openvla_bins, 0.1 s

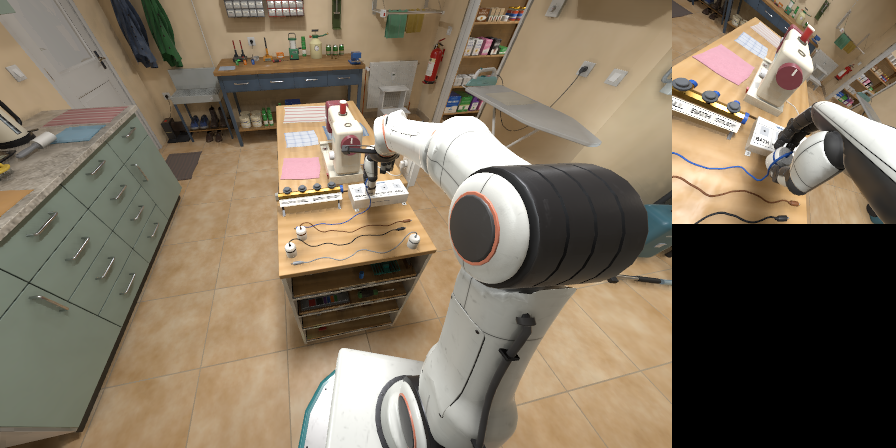R 127 -145 821, 2 68 74, 5 -74 67, 29, tips 22 40 176, 35 89 178, 9 91 178, -14 61 79, -31 59 72. Camera 686, 0 -68 -74

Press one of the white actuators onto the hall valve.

116 127 128 128 120 119 25 128 128 128 128 128 128 128 128 128 128 128 128 128 128 128
